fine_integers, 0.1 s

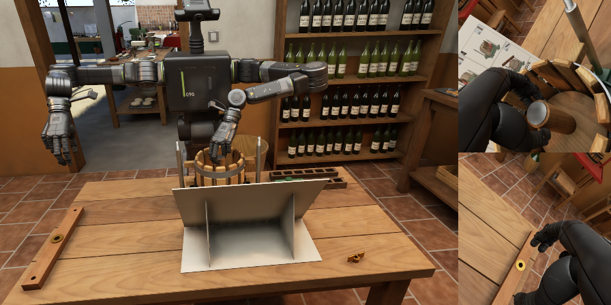R 452 -417 271, 0 0 -100, 100 10 0, 70, tips 15 4 124, 24 89 125, 7 89 125, -10 41 66, -21 39 59. L 377 66 190, 0 0 -100, -82 58 0, 37, tips 15 -20 124, 26 -73 126, 7 -72 125, -10 -43 56, -22 -42 51. Base. Camera 1272 27 664, -89 7 -45, 9 100 -2
45160,-41689,27095,-21057,-23255,7,6998,1480,409,12421,2401,8934,12524,659,8880,12548,-990,4053,6577,-2138,3891,5945,37676,6580,18952,-14412,27893,14,3714,1530,-1997,12418,2642,-7264,12553,669,-7159,12520,-1003,-4254,5580,-2185,-4188,5122,0,0,0

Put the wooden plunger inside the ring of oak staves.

46386,-42473,24944,-23054,-21378,-38,6957,1500,464,12421,2400,8952,12523,657,8898,12550,-993,4055,6586,-2085,3893,5873,37529,8703,22765,-14404,27880,9,5318,1530,-1097,12418,2542,-8364,12553,669,-8259,12520,-1003,-3954,5880,-2185,-4188,5422,4,-11,-1
